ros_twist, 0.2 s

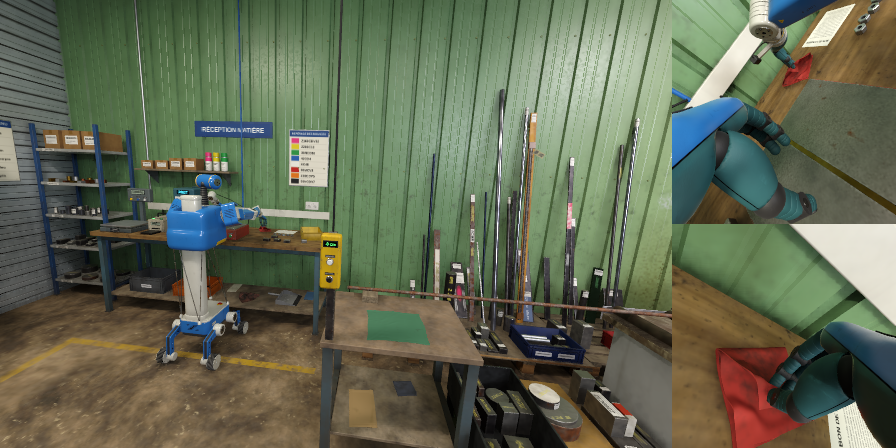R 826 -175 53, 0 0 -100, 93 -37 0, 0, tips 16 41 122, 21 56 124, 4 56 124. L 467 79 203, 1 0 -100, -92 38 0, 61, tips 15 -9 124, 21 -85 126, 4 -85 125. Base. Camera -2023 -1334 653, 98 12 -18, 13 -99 4

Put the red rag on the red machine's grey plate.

right_twist: {linear: {x: -0.002, y: 0.004, z: 0.046}, angular: {x: 0.00, y: 0.00, z: 0.00}}
right_gripper: {position: 0.001}
right_thumb: {thumb_x: 0.000, thumb_y: 0.000, thumb_z: 0.000}
right_index: {index_x: 0.000, index_y: 0.000, index_z: 0.000}
right_middle: {middle_x: 0.000, middle_y: 0.000, middle_z: 0.000}
left_twist: {linear: {x: 0.000, y: 0.000, z: 0.000}, angular: {x: 0.00, y: 0.00, z: 0.00}}
left_gripper: {position: 0.061}
left_thumb: {thumb_x: 0.000, thumb_y: 0.000, thumb_z: 0.000}
left_index: {index_x: 0.000, index_y: 0.000, index_z: 0.000}
left_middle: {middle_x: 0.000, middle_y: 0.000, middle_z: 0.000}
cmd_vel: {linear: {x: 0.000, y: 0.000}, angular: {z: 0.00}}
